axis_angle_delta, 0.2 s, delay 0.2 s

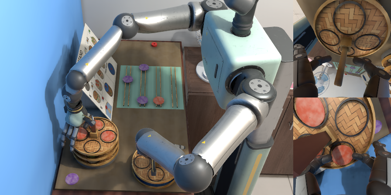R 639 -32 127, -3 2 -100, 65 76 0, 48, tips 0 -34 131, 23 83 142, 0 32 133, -23 82 143. L 337 104 111, -28 -45 -85, 94 -28 -16, 50, tips 0 35 130, 23 -98 133, 0 -33 132, -23 -103 129. Camera 559 983 1332, -13 -69 -71, -99 16 2

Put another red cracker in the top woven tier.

right position: 0.0 0.1 0.3; gripper: 5.0; thumb: 0.0 -0.2 0.3; index: 0.0 0.2 -0.1; middle: 0.0 0.1 0.3; ring: 0.0 0.3 -0.1
left position: 0.0 0.0 0.0; gripper: 5.1; thumb: 0.0 0.0 0.0; index: 0.0 -0.4 -0.4; middle: 0.0 -0.1 0.0; ring: 0.0 0.0 0.0
